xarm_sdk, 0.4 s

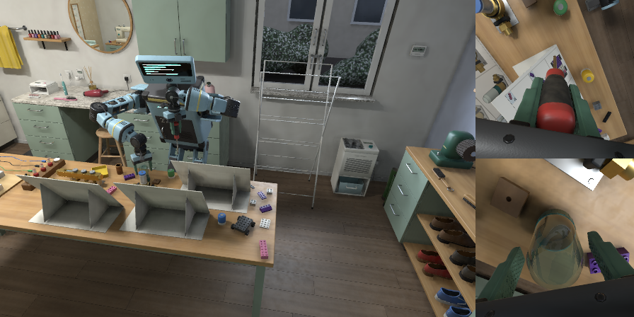R 435 -71 74, -1 0 -100, 74 -67 0, 77. L 411 157 361, 0 0 -100, -82 58 0, 29. Base. Camera 1727 796 1057, -84 -18 -52, -23 97 3
right.set_servo_cartesian([435.4, -70.6, 73.6, -179.8, 0.3, 47.9])
right.set_gripper_position(595)
left.set_servo_cartesian([411.3, 157.1, 361.2, 179.9, 0.2, -125.4])
left.set_gripper_position(223)
base.move(0.0, 0.0, 0.0)

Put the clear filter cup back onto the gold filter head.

right.set_servo_cartesian([436.4, -70.5, 49.1, -179.9, 0.0, 47.9])
right.set_gripper_position(572)
left.set_servo_cartesian([411.2, 156.8, 362.3, 180.0, 0.2, -125.3])
left.set_gripper_position(0)
